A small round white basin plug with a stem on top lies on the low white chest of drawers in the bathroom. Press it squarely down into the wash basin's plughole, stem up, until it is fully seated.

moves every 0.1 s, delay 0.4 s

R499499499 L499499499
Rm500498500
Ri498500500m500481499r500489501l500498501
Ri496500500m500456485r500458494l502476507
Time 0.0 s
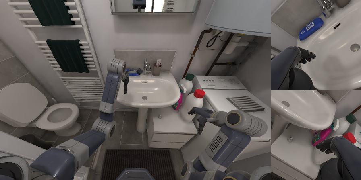C543 R581621312500600500504500600096t515488623i521606624m504606625r487607622l472604602e560634255 L481600367500600500497500400096t515512623i521394624m504394625r487393622l472396602e459609298

Ri495500500m502444462r502436467l506446496
Rm502458456r503448447l507438468
Ri498500500m502481468r502475456l504461454
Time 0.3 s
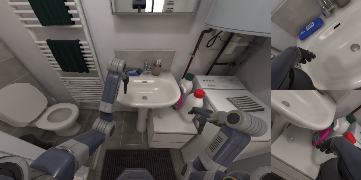C543 R581621312500600500504500600096t515488623i521606624m504601625r487605622l472604603e560634255 L481600367500600500497500400096t515512623i521394624m504394625r487393622l472396602e459609298

Rl502488462
Rm500499494l500500484
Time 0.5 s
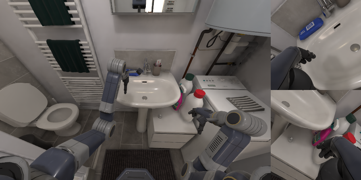C543 R581621312500600500504500600081t515488623i517606624m504562610r488564614l474578609e560634255 L481600367500600500497500400096t515512623i521394624m504394625r487393622l472396602e459609298

Rm500500495r500501495l501500495
R500502499 L500503499
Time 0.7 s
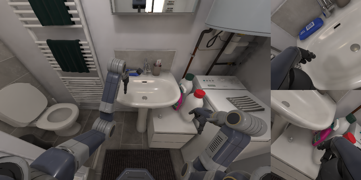C543 R581621312500600500504500600071t515488623i516604624m506544582r490539575l478538577e560634255 L481600367500600500497500400096t515512623i521394624m504394625r487393622l472396602e459609298

R500509499e499509499 L500509499e500510500
R499517499l500501499e500518500 L499517499e500518500
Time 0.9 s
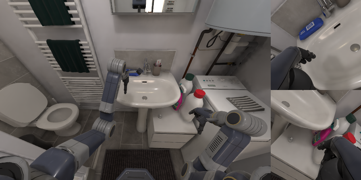C543 R581621312500600500504500600072t515488623i516605624m506543578r490539571l479539562e560634255 L481600367500600500497500400096t515512623i521394624m504394625r487393622l472396602e459609298

R499522499e499522499 L499523499e500522499
R500523499e498521497 L499523499e499522499
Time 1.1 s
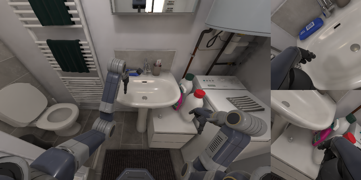C543 R581621312500600500503500600072t515488623i516605624m506543575r490540567l479538561e560634255 L482601367500600500497500400096t515512623i521394624m504394625r487393622l472396602e459609297

R500521499e499520499 L499520499e499520500
R499514499e503518505 L499514499e501517503
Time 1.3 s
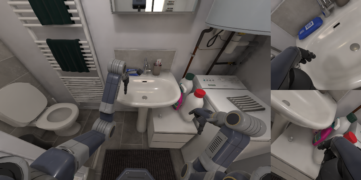C543 R581624312500600500503500600072t515488623i516605624m506543574r490540567l479539560e560637254 L482603367500600500497500400096t515512623i521394624m504394625r487393622l472396602e459612297

R499505499e504511507 Le501509503
L500500499
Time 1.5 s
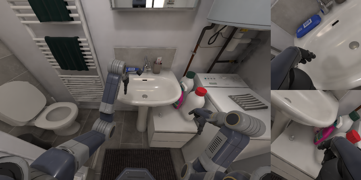C542 R584625317500600500504500600072t515488623i516605624m506543574r490540566l479539560e562637258 L485604372500600500496500400096t515512623i521394624m504394625r487393622l472396602e461613302

hold
hold
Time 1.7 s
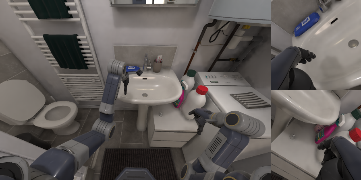C543 R586625316500600500502500600072t515488623i516605624m506543574r490540566l479539560e564638258 L485604370500600500498500400096t515512623i521394624m504394625r487393622l472396602e463613300

hold
R498508506500501502500
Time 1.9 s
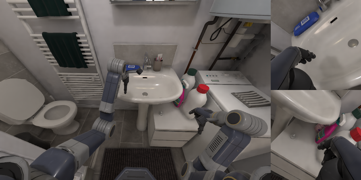C543 R586620311500600500504500600072t515488623i516605624m506543574r490540566l479539560e564633255 L486599367500600500496500400096t515512623i521394624m504394625r487393622l472396602e463608298

R497516515501502505500t500507502i500493502m500500499r500500499l500500499
R495525523502503508500t500503501i500497501m501500500l501500500
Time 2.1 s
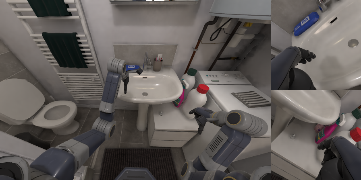C543 R585620311500600500504500600072t515488623i516605624m506543574r490540566l479539560e564634254 L486599367500600500496500400096t515512623i521394624m504394625r487393622l472396602e463608298

R494532529502504510500t500508501i500493501m500500501
R493537533502504510500i500494500m500500501l500500501
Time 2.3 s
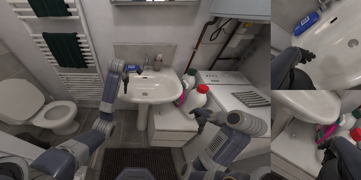C543 R585621313499600500505500600072t515488623i516605624m506543574r490540566l479539560e563634254 L486599367500600500496500400096t515512623i521394624m504394625r487393622l472396602e463608298

R493538535503505511500t500508500i500491500
R492539536503505512500t500503501i500497501
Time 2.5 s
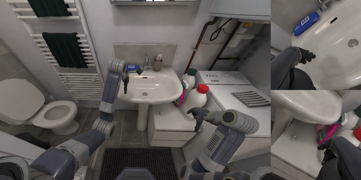C543 R584627318492600501507500600066t515492624i516601625m506543574r490540566l479539559e561635252 L486599367500600500496500400096t515512623i521394624m504394625r487393622l472396602e463608298

R492539535503505512500t500514501i500487501m500500497r500500498l501500498
R493538535503505511500t500506500i500493500m500500499r500500501l501500500
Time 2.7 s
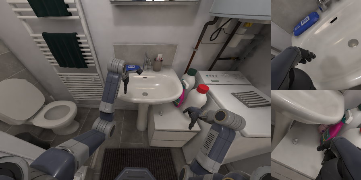C543 R583635325485599502510500599060t515496625i516597626m506543575r490540566l479539559e559635250 L486599367500600500496500400096t515512623i521394624m504394625r487393622l472396602e463608298

R493538535503505511500t500507499i500493499r500500501
R493539536503505511500t500505499i500494499m500500502
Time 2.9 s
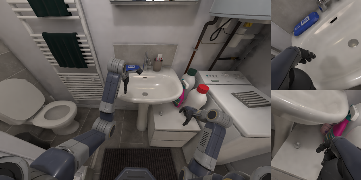C543 R581644333475597504514499599054t515499625i516593626m506543575r490540566l478539560e558635249 L486599367500600500496500400096t515512623i521394624m504394625r487393622l472396602e463608298

R493539536504505511500t499508499i499497499m500500501
R493538535504505511500t499503500i499495500
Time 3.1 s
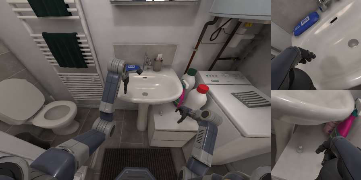C543 R579653341467594507517499598043t515507626i516585626m506543573r490540565l479539559e558635250 L486599367500600500496500400096t515512623i521394624m504394625r487393622l472396602e463608298

R494538535503505511500t500503500
R494536534503505511500i500497500
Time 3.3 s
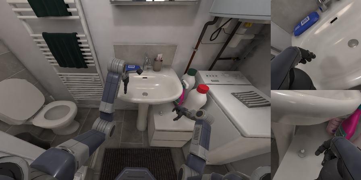C543 R577661350459591509521499598041t515508625i516584626m506543574r490540566l479539560e559635253 L486599367500600500496500400096t515512623i521394624m504394625r487393622l472396602e463609298

R493533531502505510500t501514498i501487498m500500498r500500498l500500498
R495525523t500501500i500497500m500501500r501500500l500499500
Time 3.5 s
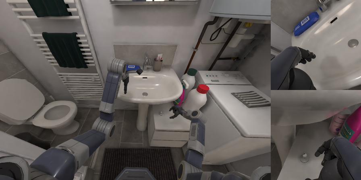C543 R575670358452587513524499597035t515513624i515581625m506543574r490540566l479539560e560633257 L486599367500600500496500400096t515512623i521394624m504394625r487393622l472396602e463609298

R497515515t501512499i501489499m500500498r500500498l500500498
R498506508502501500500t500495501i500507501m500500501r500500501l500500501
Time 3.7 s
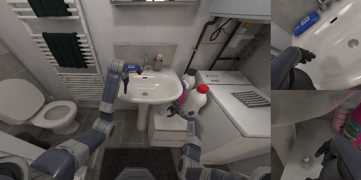C543 R574679365445582516527500596033t515513625i515579625m506543574r490540566l479539560e562631263 L486599367500600500496500400096t515512623i521394624m504394625r487393622l472396602e463609298

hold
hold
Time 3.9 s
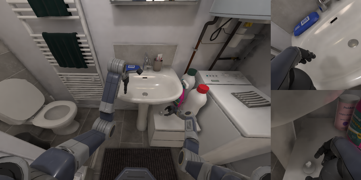C543 R573685371441579517529501596022t515520624i515572624m506544573r490540565l479539559e564629268 L486599367500600500496500400096t515512623i521394624m504394625r487393622l472396602e463609298

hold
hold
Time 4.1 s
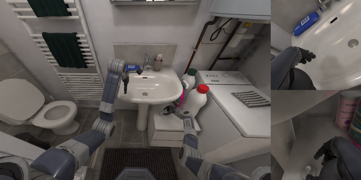C543 R572687373441579518530500595020t516522624i516570625m506544573r490540565l479539559e564627270 L486599366500600500496500400096t515512623i521394624m504394625r487393622l472396602e463609298

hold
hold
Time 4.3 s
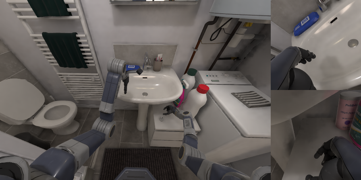C543 R572687373441578519530500595029t515516625i515578625m506544574r490540566l479539560e564628270 L486599366500600500496500400096t515512623i521394624m504394625r487393622l472396602e463609298

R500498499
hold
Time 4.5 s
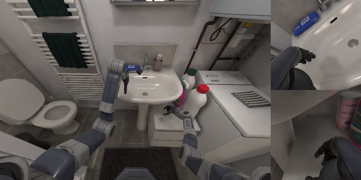C543 R572687373441579519530500595030t515516625i515578625m506544574r490540566l479539560e564628270 L486599367500600500496500400096t515512623i521394624m504394625r487393622l472396602e463609298

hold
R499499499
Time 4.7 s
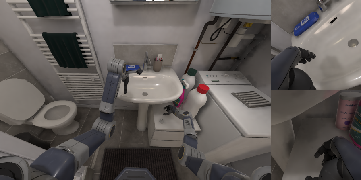C543 R572687373441579519530500595031t515515625i515578625m506544574r490540566l479539560e564628270 L486599367500600500496500400096t515512623i521394624m504394625r487393622l472396602e463608298

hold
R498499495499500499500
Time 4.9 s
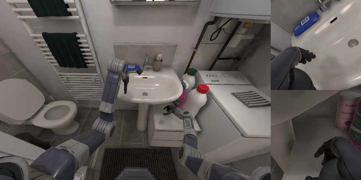C543 R572686373441579519530500595031t515515625i515578625m506544574r490540566l479539560e564628270 L486599367500600500496500400096t515512623i521394624m504394625r487393622l472396602e463608298

R497498488499501498500
R494498478499502496500
R491498468498503494500
R490497464498503494500
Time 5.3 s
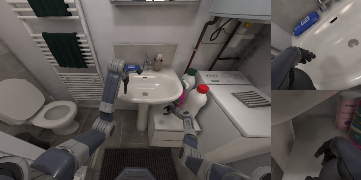C543 R572686373441579519530500595031t515515625i515578625m506544574r490540566l479539560e564628269 L486599367500600500496500400096t515512623i521394624m504394625r487393622l472396602e463608298

R491497464498503494500
R492498470498502495500
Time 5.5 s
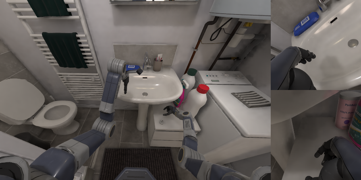C543 R572686370443580519531500595031t515515625i515578625m506544574r490540566l479539560e561631264 L486599367500600500496500400096t515512623i521394624m504394625r487393622l472396602e463608298

R494499479
R497500487499500499500
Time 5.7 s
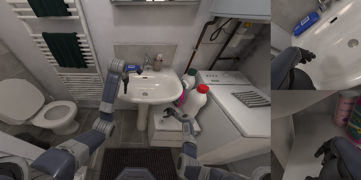C543 R570686362448583519534500594031t515515625i515578625m506544574r490540566l479539560e558634254 L486599366500600500496500400096t515512623i521394624m504394625r487393622l472396602e463608298

hold
R499499499
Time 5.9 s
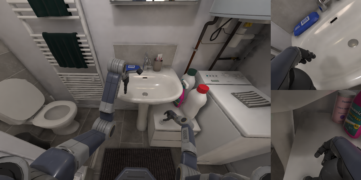C543 R568686354452586519536500593031t515515625i515578625m506544574r490540566l479539560e555636247 L486599367500600500496500400096t515512623i521394624m504394625r487393622l472396602e463608298

hold
hold
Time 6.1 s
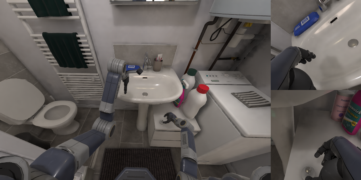C543 R567686351453587518536500593031t515515625i515578625m506544574r490540566l479539560e554636244 L486599367500600500496500400096t515512623i521394624m504394625r487393622l472396602e463608298

R499506502t500505500i500495500
R498513504t500507500
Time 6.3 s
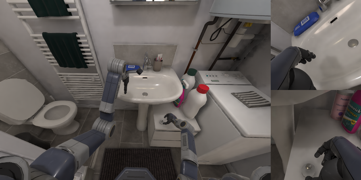C543 R567686350454587518536500593031t515515625i515578625m506544574r490540566l479539560e554636244 L486599367500600500496500400096t515512623i521394624m504394625r487393622l472396602e463608298

R496515504501501501500t500507500i500495500
R496513504t500506500i500495500
R495511503i500495500
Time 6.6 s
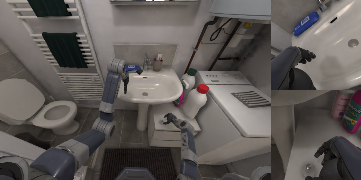C543 R567686350454587518536500593030t515515625i515578625m506544574r490540566l479539560e554636244 L486599367500600500496500400096t515512623i521394624m504394625r487393622l472396602e463608298

R495509501500500499500t500501500i500499500
R496506500t500506499i500494499m500500499r500500499l500500499
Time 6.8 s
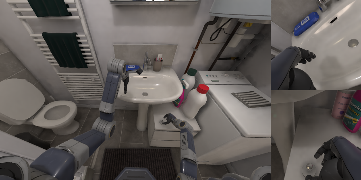C543 R566689351453587518536500593024t515520625i515574625m506544574r490540566l479539560e555636245 L486599367500600500496500400096t515512623i521394624m504394625r487393622l472396602e463609298

Rt500501500i500499500m500500501r499500500l501500500
Rt500504499i500495499m500500499r500500499l500500499
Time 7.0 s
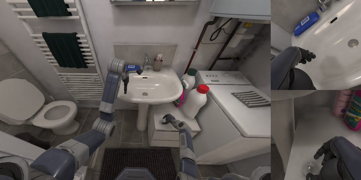C543 R565692352453586519537500593019t515523625i515572625m506544574r490540566l479539560e555636246 L486599367500600500496500400096t515512623i521394624m504394625r487393622l472396602e463608298

Rt499502500i499499500m500500501r500500501l501500500
R500499499t500504500i500496500
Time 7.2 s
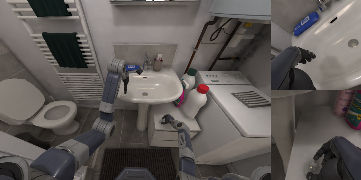C543 R564694353453587518537500593018t515524625i516571625m506544574r490540566l479539560e555636246 L486599367500600500496500400096t515512623i521394624m504394625r487393622l472396602e463609298

hold
Rt500504500i500496500
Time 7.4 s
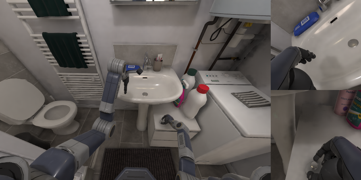C543 R564695353454587519537500593013t515528624i516567625m506543574r490540565l479539559e555636246 L486599367500600500496500400096t515512623i521394624m504394625r487393622l472396602e463609298

Rt500504500i500496500
Rt500504500i500496500
Rt500499500i500496500
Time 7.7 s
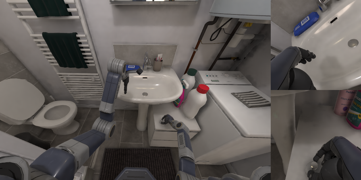C543 R564695353454587519537500593010t515530624i515566625m506543574r490540566l479539559e555636246 L486599367500600500496500400096t515512623i521394624m504394625r487393622l472396602e463609298

Rt500503499i500497499m500500499r500500499
Rt501507498i501494498m500500497r500500497l500500498
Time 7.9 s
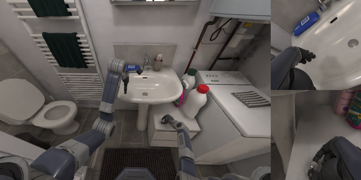C543 R564695353454587519537500593007t515532624i516564625m506543574r490540566l479539559e555636246 L486599367500600500496500400096t515512623i521394624m504394625r487393622l472396602e463609298

hold
Rt501508498i501494499m500500497r500500497l500500497
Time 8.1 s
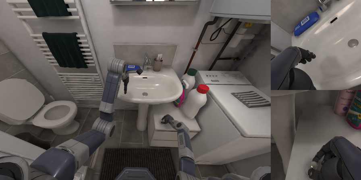C543 R564695353454587519537500593006t515532625i515562626m506543574r490540566l479539559e555636246 L486599367500600500496500400096t515512623i521394624m504394625r487393622l472396602e463609298

R500496499t500508498m500500497r500500497
R500492499i501494498m500500497r500500497l501500498
R501489498t500507498m500500497r500500497l501501498
R501488496
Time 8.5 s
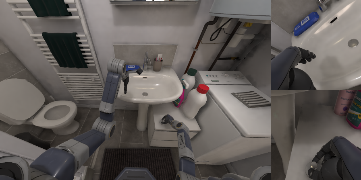C543 R564695353454587519537500593005t515533624i516562625m506544572r490540564l479539558e555636246 L486599367500600500496500400096t515512623i521394624m504394625r487393622l472396602e463609298

R502488495m500500497r500501498l500500498
R502490496
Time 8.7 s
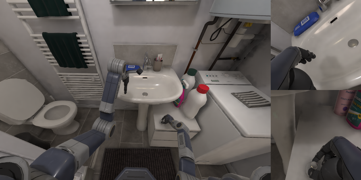C543 R564694353454587519537500593004t515533624i516562626m506544570r490540562l479539556e555636246 L486599367500600500496500400096t515512623i521394624m504394625r487393622l472396602e463609298

R500494497m500500497r500501498l500501498
hold
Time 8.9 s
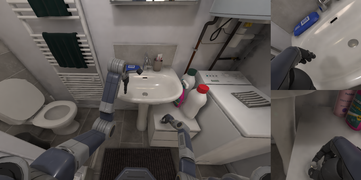C543 R564691352454587519537500593004t515534624i516562625m506544568r490540560l479540555e554636245 L486599367500600500496500400096t515512623i521394624m504394625r487393622l472396602e463609298

hold
R500499500t501506498m500501499r499501499
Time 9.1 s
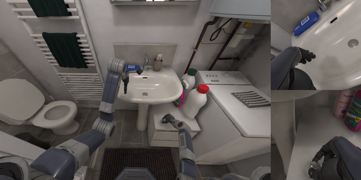C543 R565689351454587519537500593004t515534624i516562625m507544567r490540559l479540554e554636244 L486599367500600500496500400096t515512623i521394624m504394625r487393622l472396602e463609298

R500497500
R500490497
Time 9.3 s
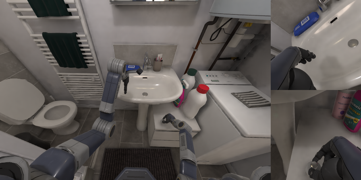C543 R565688351454587519537500593004t515534624i516562625m507544565r490541558l479540553e554636244 L486599367500600500496500400096t515512623i521394624m504394625r487393622l472396602e463609298

R500480494
R499467491
R499457489
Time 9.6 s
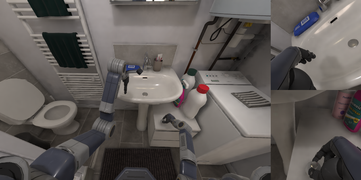C543 R565688351454587519537500593005t515534624i516562625m507544564r490541558l479541552e554636244 L486599367500600500496500400096t515512623i521394624m504394625r487393622l472396602e463609298

R499452487
R500450487
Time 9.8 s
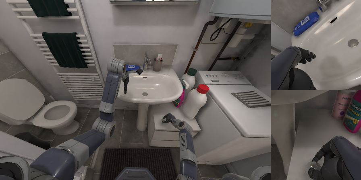C543 R565685350454587519537500593005t515533624i516562625m507545564r490542557l479541552e554636242 L486599367500600500496500400096t515512623i521394624m504394625r487393622l472396602e463608298

R499450487
R499450488
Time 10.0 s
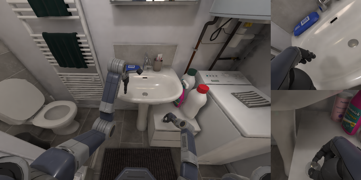C543 R565677348454587519537500593005t515533624i516562625m507545564r490542557l479541552e553636240 L486599367500600500496500400096t515512623i521394624m504394625r487393622l472396602e463608298

R498448490
R497448492500501501500
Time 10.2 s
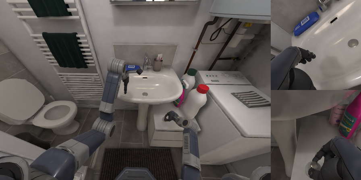C543 R565666345454587519537499593005t515533624i516562625m507545564r490542557l479541552e553636239 L486599367500600500496500400096t515512623i521394624m504394625r487393622l472396602e463609298

R497448495
R495448499
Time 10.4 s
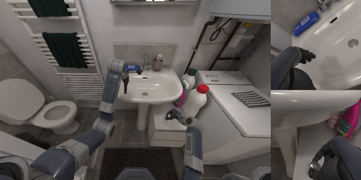C543 R565655343454587519537499593005t515533624i516562625m507545564r490542557l479541552e553636240 L486599367500600500496500400096t515512623i521394624m504394625r487393622l472396602e463609298

R492448505499501500500
R490451512
